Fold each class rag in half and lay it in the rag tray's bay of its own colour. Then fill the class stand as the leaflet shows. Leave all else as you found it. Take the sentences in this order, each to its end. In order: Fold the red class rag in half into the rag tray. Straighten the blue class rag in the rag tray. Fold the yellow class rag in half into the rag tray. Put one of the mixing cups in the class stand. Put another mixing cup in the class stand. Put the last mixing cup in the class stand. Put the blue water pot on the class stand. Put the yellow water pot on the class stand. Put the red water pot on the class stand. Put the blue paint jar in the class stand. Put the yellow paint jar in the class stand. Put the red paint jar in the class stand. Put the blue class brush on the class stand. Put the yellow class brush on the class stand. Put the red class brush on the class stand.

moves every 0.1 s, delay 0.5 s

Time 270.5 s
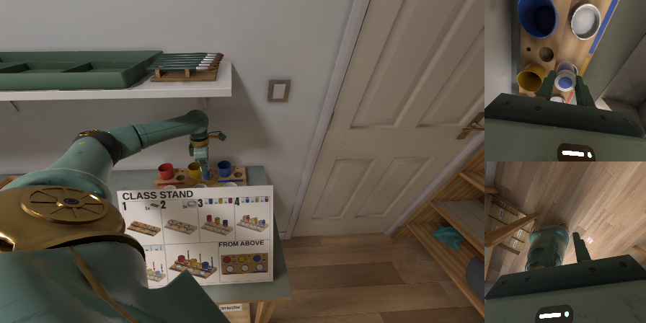C540 R602627241504600504575499434030e612578168 L461628390500600500514500401037e415563333 E541539

B514487500
B513488500
B513488500
B512489500
B511490500
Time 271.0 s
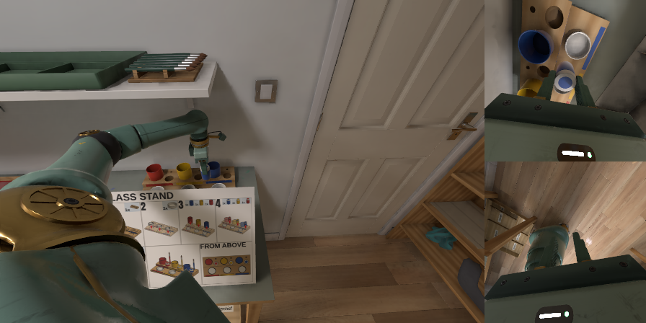C540 R602627241504600504575499434030e612578168 L461628390500600500514500401037e415563334 E541539

B510491500
B509492500
B508493500
B507494500
B506495500
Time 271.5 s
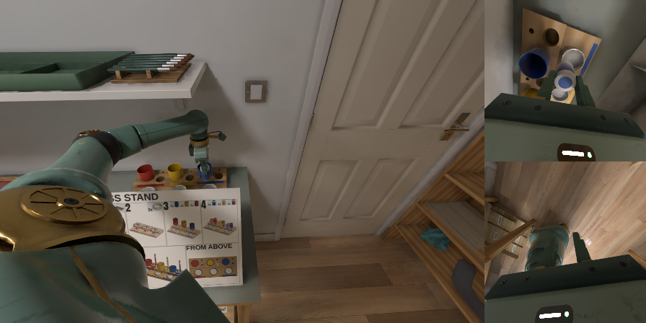C540 R602627241504600504575499434030e612578168 L461628390500600500514500401037e416563333 E541539

B505495500
B504496500
B503497500
hold
B501499500
